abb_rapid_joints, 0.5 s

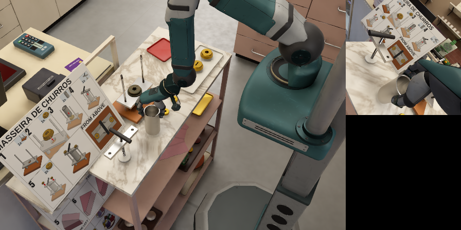R joints -18 54 130 -41 0, 458 149 106, 0 0 -100, 95 31 0, 50, tips 14 13 124, 21 78 125, 4 78 125. Torso joints 938. Base. Camera -27 812 1135, 32 -53 -78, -86 -51 0
MoveAbsJ [-18.4,54.0,129.7,-40.8,0.2], vmax, fine, tool0;
g_MoveTo 50.1;
Set_thumb [14.3,13.0,124.2];
Set_index [21.4,78.1,125.1];
Set_middle [3.6,78.2,125.3];
Set_torso [937.6];
Set_base [0.0,0.0,0.0];

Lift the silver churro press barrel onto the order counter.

MoveAbsJ [-18.4,55.0,129.3,-41.5,0.3], vmax, fine, tool0;
g_MoveTo 35.5;
Set_thumb [15.4,37.9,119.3];
Set_index [20.5,61.8,122.2];
Set_middle [3.8,68.8,123.1];
Set_base [0.1,0.0,0.0];
